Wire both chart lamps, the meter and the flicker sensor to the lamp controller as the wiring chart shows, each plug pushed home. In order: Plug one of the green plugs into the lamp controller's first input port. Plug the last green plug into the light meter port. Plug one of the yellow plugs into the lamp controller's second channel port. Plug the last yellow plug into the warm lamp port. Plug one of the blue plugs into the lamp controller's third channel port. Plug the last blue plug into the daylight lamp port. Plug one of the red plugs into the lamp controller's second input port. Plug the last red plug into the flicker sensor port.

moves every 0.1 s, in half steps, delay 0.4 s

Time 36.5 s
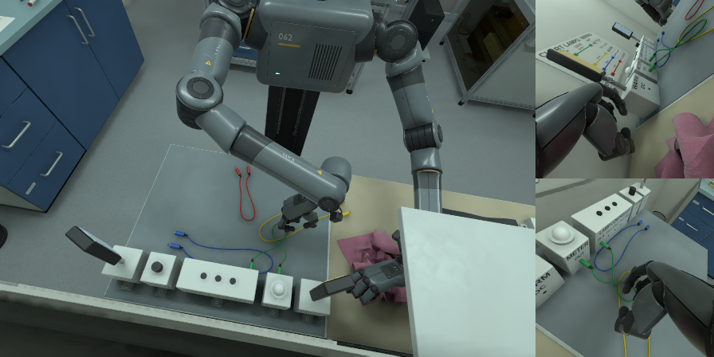C560 R536681314527594478404527498011t517527607i526566608m506544575r487540567e471602353 L571681269469582452590541512011t517473608i526434609m506456575r487460567e627646375

R540510533492440510500
R540512533496440509500
R541514530500440508500
R541516530504438505500
R541518530503438503500
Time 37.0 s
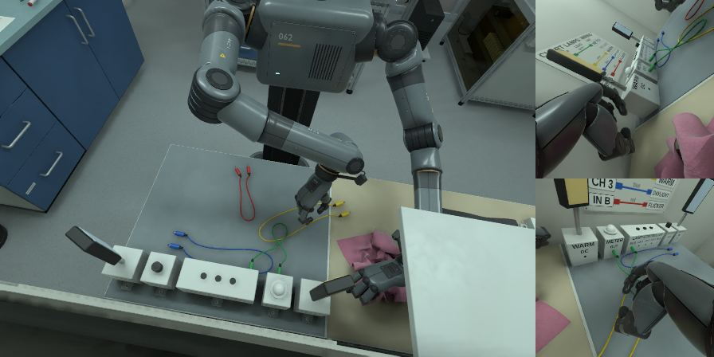C560 R548681324526594477417509445011t517527607i526566608m506544575r487540567e478596353 L571681269469582452590541512011t517473608i526434609m506456575r487460567e627646375

R539522529502438499500
R539524529501440498500
R532522526499448498500
R526516520499460496500
R518510512499476496500
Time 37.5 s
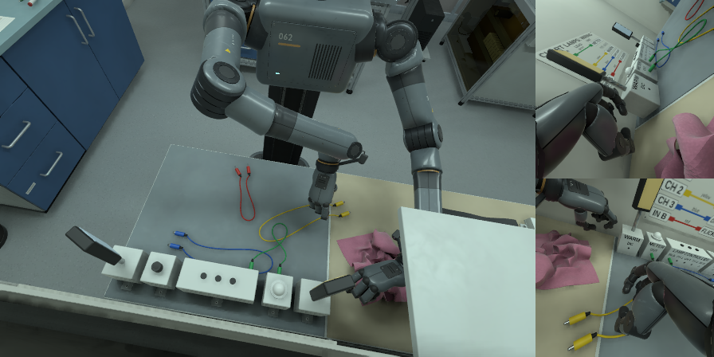C560 R559685333528596493460505408011t517527607i526566608m506544575r487540567e481592353 L571681269469582452590541512011t517473608i526434609m506456575r487460567e627646375

R505504505499490498500
hold
hold
hold
R512518505502500499500
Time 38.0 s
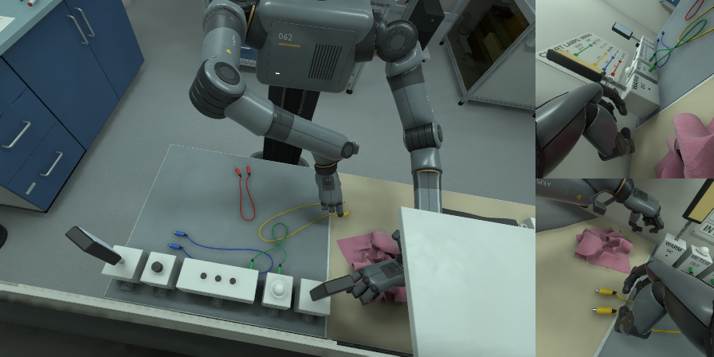C560 R567690339530595505502505400011t517527607i526566608m506544575r487540567e480592353 L571681269469582452590541512011t517473608i526434609m506456575r487460567e627646375

R522536511
R521540515
R514536515
R505528517
R498518515
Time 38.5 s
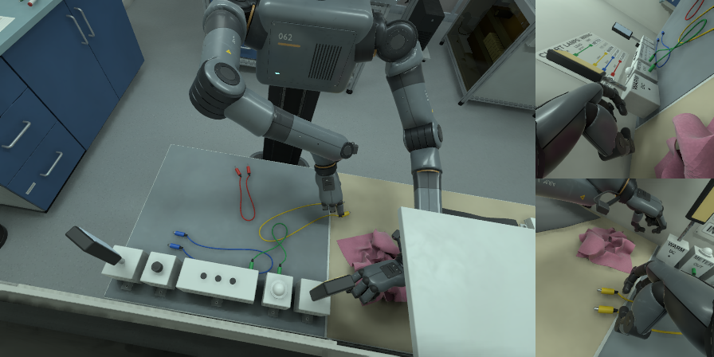C560 R568692340531595506503505400011t517527607i526566608m506544575r487540567e481594352 L571681269469582452590541512011t517473608i526434609m506456575r487460567e627646375

R496510509
R499508502
R501510498i500500501
R501510496
R501510496
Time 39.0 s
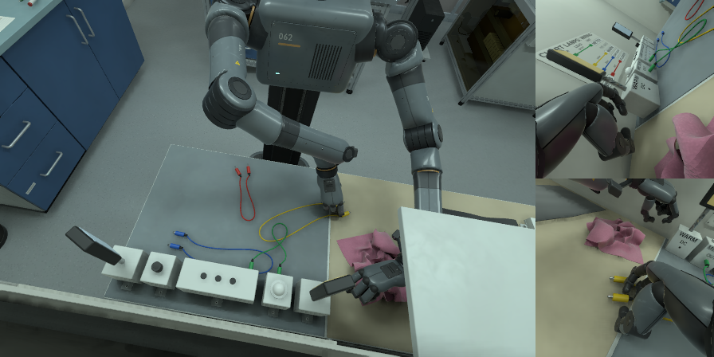C560 R571700344531595506503505400011t517527607i526566608m506544575r487540567e486600353 L571681269469582452590541512011t517473608i526434609m506456575r487460567e627646375

Rt500500501
hold
hold
R501506498t500502501i500498501
R501502498t500504501i500496501
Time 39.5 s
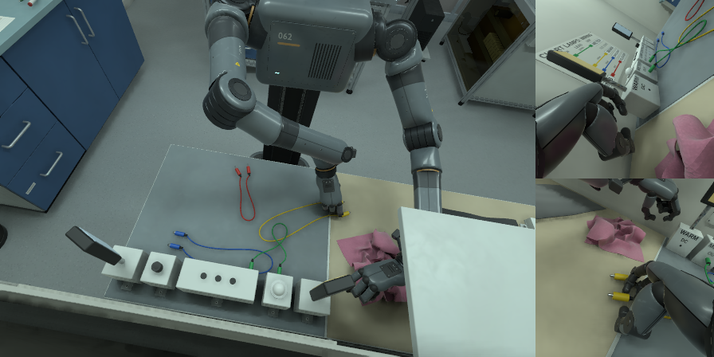C560 R571702344531595506503505400011t517527607i526565608m506544575r487540567e486601353 L571681269469582452590541512011t517473608i526434609m506456575r487460567e627646375

hold
Rt500504500i500495500
Ri500495500
Ri500495500
Rt500502501i500495500
Rt500498500i500499499
R500500500t501505498i500495496m500500499r500500499
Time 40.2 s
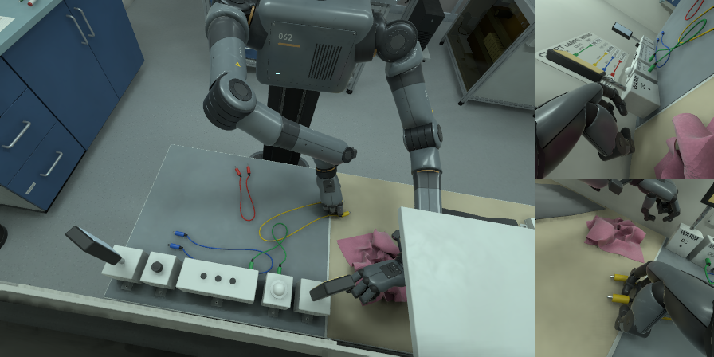C560 R571701344531595506503505400006t518530607i525561609m506544575r487540567e486601353 L571681269469582452590541512011t517473608i526434609m506456575r487460567e627646375

R500494500t501511495i499489493m500500497r500500497
R500482500t502515493i499486491
R500474500t501510495i499491495m500500497r500500497
R498470501t502507498i500494498m500500497r500500497
R498470501t502506498m500500497r500500497
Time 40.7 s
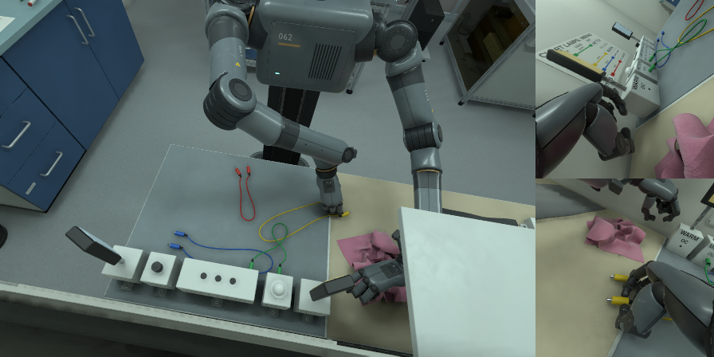C560 R571701344531595506503505400003t518531607i525557608m506544574r487540567e486601353 L571681269469582452590541512011t517473608i526434609m506456575r487460567e627646375

R500480500m500500497r500500497
Rm500500497r500500497
R500498500
Rm500500497r500501498
R496498501502502499500t503508497m500500497 L497500503e497506503
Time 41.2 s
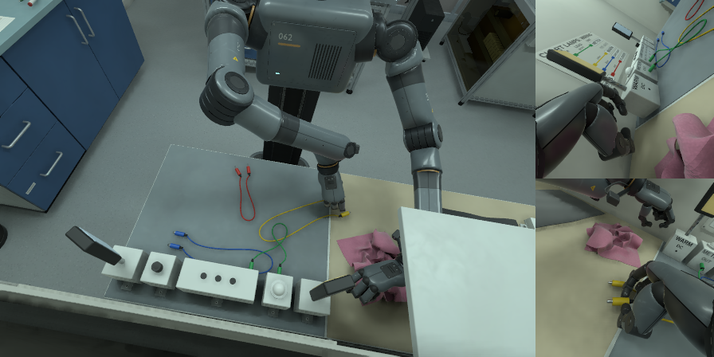C560 R571695344531595506503505400001t516533607i525556608m506544569r487540561e484597353 L571681269469582452590541512011t517473608i526434609m506456575r487460567e627646375

R478490502502514499500i500492496r500501499 L481498520499506496500e501508510
R455480504500528500500t503510496i499491495m500501499r500501499 L459494540496512495500
R433470506500542500500m500501499r500501499 L438492561492520492500
R417466506501554502500t503512495i499489494r500501499 L423492573491526490500
R411468502501560502500t503514494i499487493 L412490574490530492500
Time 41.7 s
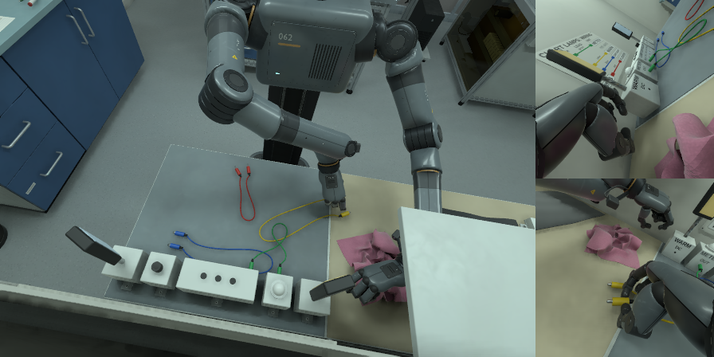C560 R571694344531595506503506400001t516533607i525556609m506544565r487541558e484596353 L571681269469582452590541512011t517473608i526434609m506456575r487460567e626647376

R410470498498562501500t504516492i499485491 L403490568488532495500
R414476495498560499500t505518491i499484490e462502504 L397492555489534497500
R413480493498562499500t505520489i499483488e458512505 L392490544487538497500
R416486488499562498500t505521489i498482488e456514506 L394490529484538502500
R416490482501562496500i499482487e455510508 L395492518483536505500
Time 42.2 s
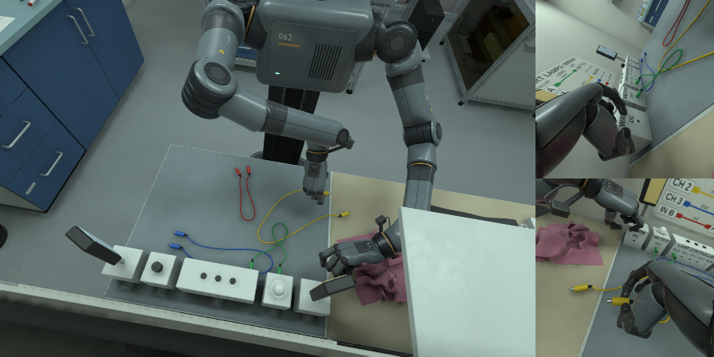C560 R553686344531595494463506408001t516533607i525555609m506545563r486543557e475593353 L554679285466581452593534491011t517473608i526434609m506456575r487460567e629648380

R417494477502562493500 L413494509487530506500
R420498472506560490500 L437494505491522505500
R422504465509558487500 L468494503495512504500
R423510463512558484500t507516491i499485490
R424514459514556482500
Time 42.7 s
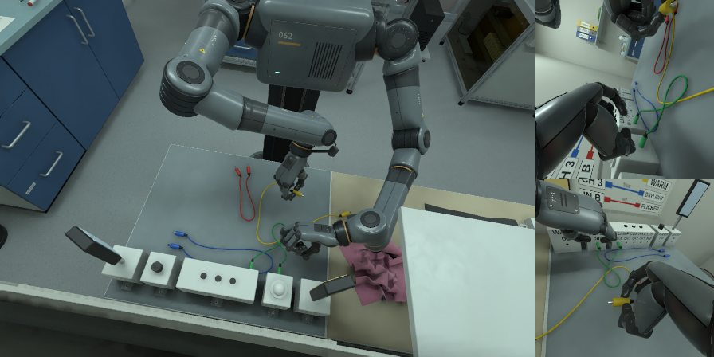C560 R530681341525594477419508442000t515534607i525555609m506545563r486543556e463594355 L525676295451574455585530457011t517473608i526434609m506456575r487460567e617650374

R425518452515556479500t507518490i499483489
R427526447512554476500t507520489i499482487 L499500498
R428530443510554476500
R435534443506552478500
R439536444503552481500
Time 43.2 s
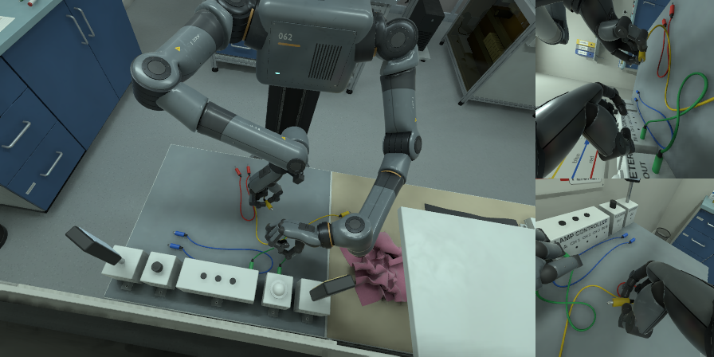C560 R509683331523593472403522494000t515534607i525555609m506545563r486543556e446597361 L517676296444571458579530447011t517473608i526434609m506456575r487460567e611650370

R452530453502542485500
R465522464501530489500
R483512482498516494500
hold
Rt507519490i499483489
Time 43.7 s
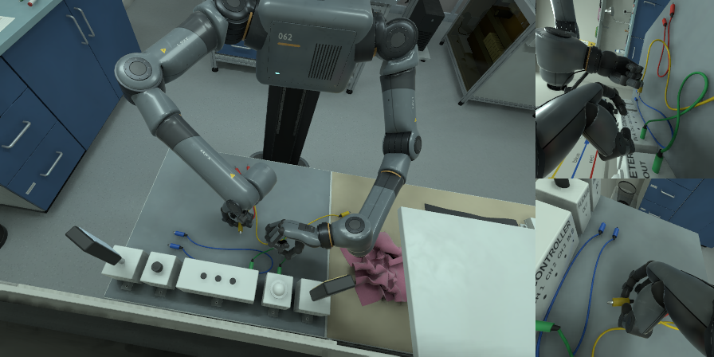C560 R491691316527591467419540543000t515534607i525555609m506545563r486543556e436604368 L516676296444571458579530447011t517473608i526434609m506456575r487460567e611650370

Rt507514493i499487492m500500499r500501499
Rt506510495i499491495
hold
Rt505510495
Rm500500501
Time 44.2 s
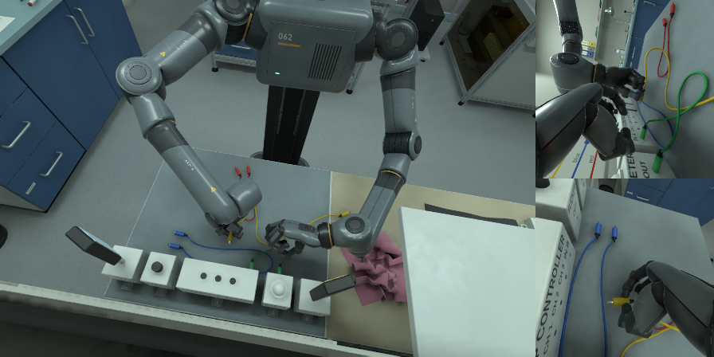C560 R486694311526589464428543554000t515534607i525555609m506545563r486543556e435606369 L516676296444571458579530447011t517473608i526434609m506456575r487460567e611650370

hold
hold
hold
hold
R498500478502500499500
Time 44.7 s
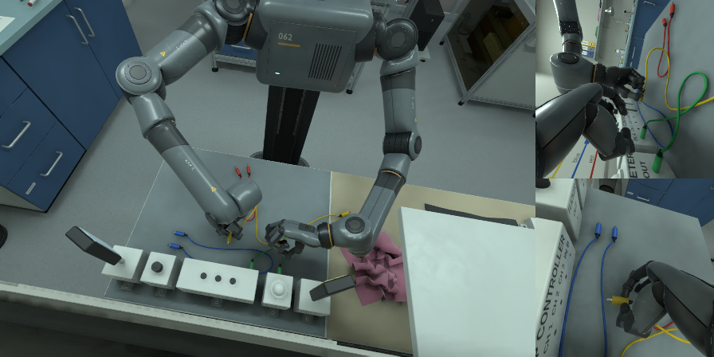C560 R486694311526589463428543554001t518533607i525555609m506545562r486544556e435606369 L516676296444571458579530447011t517473608i526434609m506456575r487460567e611650370

R494500456
R494500448502502499500
R494500448502502499500t503513494i499489493r500499501
R494498456t504515493i499487492
R495498468t504517491i499485490
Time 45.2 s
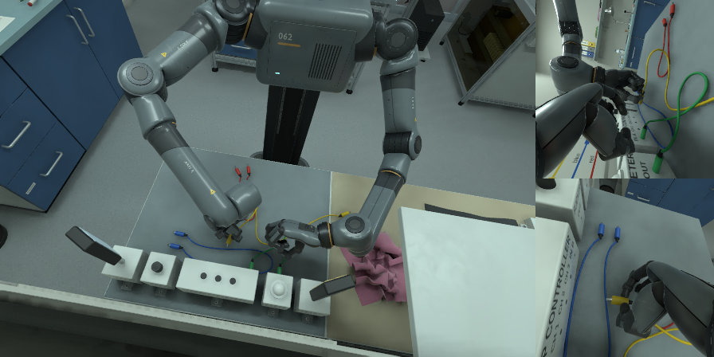C560 R485694308526590464428543555001t518533607i525555609m506545563r486544556e436607369 L516676296444571458579530447011t517473608i526434609m506456575r487460567e611650370

R495498483t505518490i499484489
Rt504514493i499487492r500501499
R500500500t503510495i499491495m500500499
hold
hold
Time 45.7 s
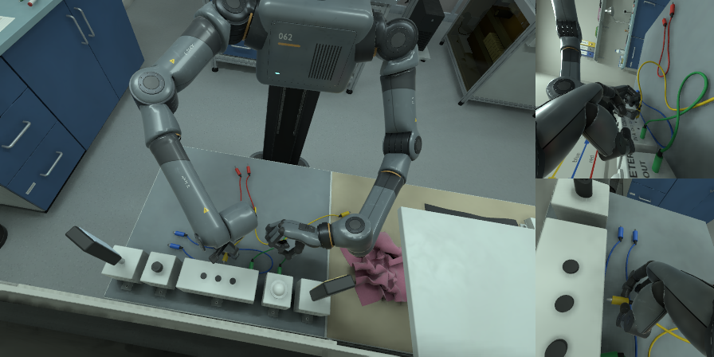C560 R484695297526590465429542556000t517533607i525555609m506545563r486543556e443609365 L516676296444571458579530447011t517473608i526434609m506456575r487460567e611650370

Rm500500501r500500501
R500500500500494500500
R499500496500484500500
R498500494500482500500
R498498492
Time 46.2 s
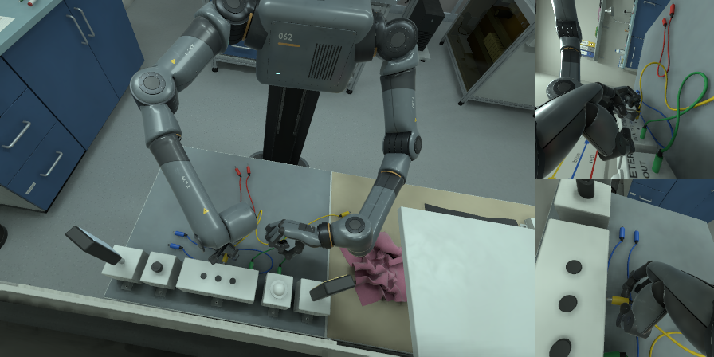C560 R484695296526590465429543556001t517533607i525555609m506545563r486544556e443609364 L516676296444571458579530447011t517473608i526434609m506456575r487460567e611650370

R500498492500496500500
R500500492
R500500492
R499498488t503511495i499490494r500499500
R500498484t504513494i499488493
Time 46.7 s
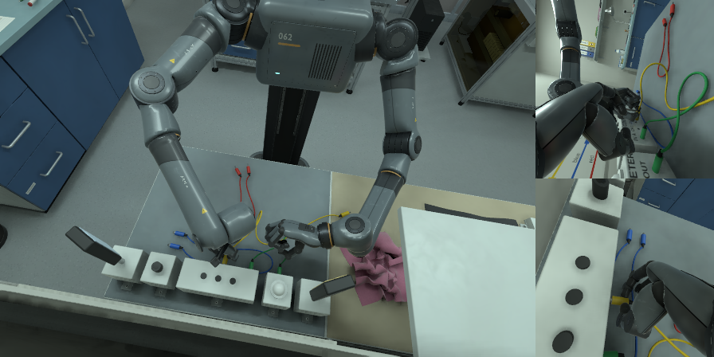C560 R483694295529590468424542548001t517533607i525555609m506545563r486544556e443608364 L516676296444571458579530447011t517473608i526434609m506456575r487460567e611650370

R501500481t504515492i499486491
R501500481t505517491i499484490
R502498483t506519490i499483488
R502498485t506520489i499481487
R501496487
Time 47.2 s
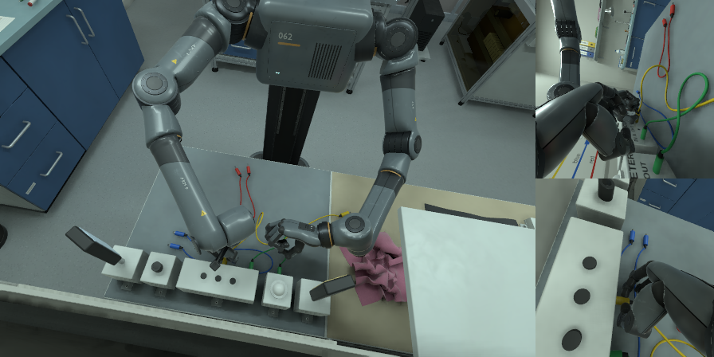C560 R483694294530590468423542548000t517533607i525555609m506545563r486543556e444609364 L516675296444571457579530447011t517473608i526434609m506456575r487460567e611650370

R499496488
R499498488
hold
R501498487
R501500489
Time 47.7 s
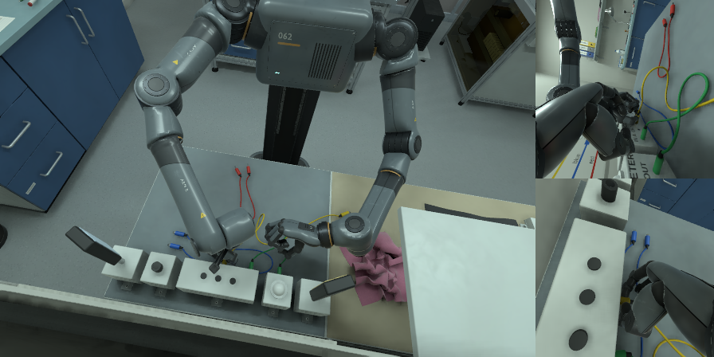C560 R483694292529590468423542548000t516535607i525555609m506545563r486543556e445609363 L516675296444571458579530447011t517473608i526434609m506456575r487460567e611650370

R501500496
R500500500
hold
hold
hold
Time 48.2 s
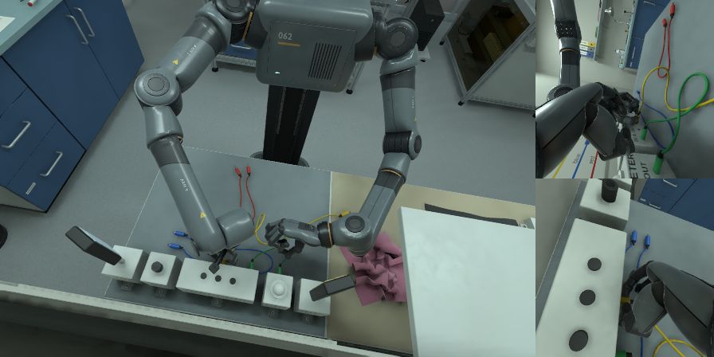C560 R483695292529590468423542548000t516535607i525555609m506545563r486543556e445609363 L516675296444571457579530447011t517473608i526434609m506456575r487460567e611650370

R499500498 L498500501
Rt504512494i499488493 L506502507501500498500
Rt501502499i500497499 L523504523508502490500
Rt500499500i500501500 L542506540513504480500
Rt500499500i500501500 L560506558520506474500
R499492504t500499500i500502500 L570510568523508469500
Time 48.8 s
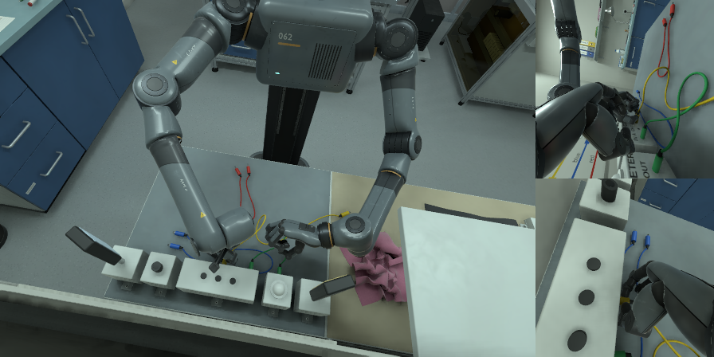C560 R483695292530590468423542548000t516534607i525555609m506545563r486543556e445609363 L516676296444571457579530447011t517473608i526434609m506456575r487460567e611650370

R496476524500502500500t500498500i500502500 L580514571525508464500e557470511
R499460550t501493501i501508499m500499503r500499503 L583516568527510463500
R512456580499502498500t501495500i501508499m500499507r500498506 L586518565527512462500
R527460598506508492500i500505500m500498507r500498506 L588520557528514459500
R542468598520522482500m500500507r500499506 L589524546531514456500
